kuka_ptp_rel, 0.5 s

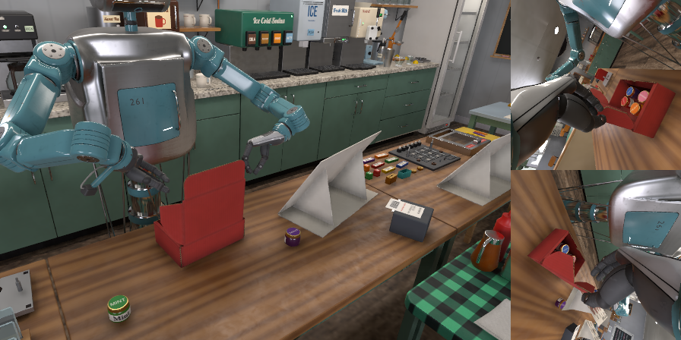R joints 53 37 -38 85 -75 95 39, 473 -147 283, 37 66 -66, -92 35 -16, 38, tips 15 20 124, 21 74 125, 4 74 125. L joints 40 47 -40 89 114 -72 -97, 445 173 221, 21 -44 -87, 34 87 -36, 8, tips 16 -37 123, 21 -59 125, 4 -60 125. Torso joints 399. Base. Camera 1191 -490 706, -67 60 -44, 66 75 4

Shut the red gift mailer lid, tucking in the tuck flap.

R: PTP_REL {A1 5.82, A2 -7.82, A3 -3.23, A4 -7.59, A5 -1.38, A6 5.63, A7 -16.40}
R: GRIP(39.8)
R: SET_index({index_x 0.0, index_y 0.9, index_z 0.0})
L: PTP_REL {A1 -0.75, A2 -2.33, A3 1.94, A4 -8.14, A5 5.58, A6 -3.29, A7 -2.80}
L: GRIP(0.5)
L: SET_thumb({thumb_x 0.6, thumb_y -7.5, thumb_z -2.2})
L: SET_index({index_x 0.0, index_y 4.8, index_z -1.4})
L: SET_middle({middle_x 0.0, middle_y 3.9, middle_z -0.4})
